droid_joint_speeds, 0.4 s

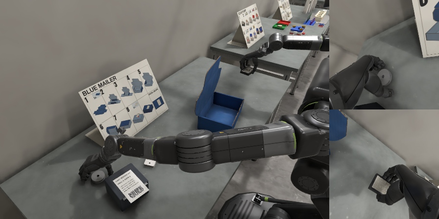R joints 69 93 -70 112 70 -52 32, 432 -462 924, 0 0 -100, 100 -9 0, 49, tips 15 14 124, 21 78 125, 4 78 125, -13 78 121, -28 74 109. L joints 90 47 -120 49 80 -34 49, 634 521 794, 0 0 -100, -86 -50 0, 77, tips 15 -1 124, 21 -93 126, 4 -93 125, -13 -94 121, -28 -95 107. Torso joints 265. Base. Camera 80 826 1550, 48 -64 -60, -80 -61 1

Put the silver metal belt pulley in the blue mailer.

[0.00, 0.00, 0.00, 0.00, 0.00, 0.00, 0.00, 0.65, 0.000, 0.000, 0.000, 0.000, 0.000, 0.000, 0.000, 0.000, 0.000, 0.000, 0.000, 0.000, 0.000, 0.000, 0.000, 0.01, 0.01, 0.00, 0.02, -0.01, -0.01, 0.02, 0.48, 0.000, -0.039, 0.000, 0.000, 0.036, -0.001, -0.001, 0.036, 0.000, 0.000, 0.038, 0.000, 0.000, 0.032, 0.005, 0.000, 0.000, 0.000, 0.000]
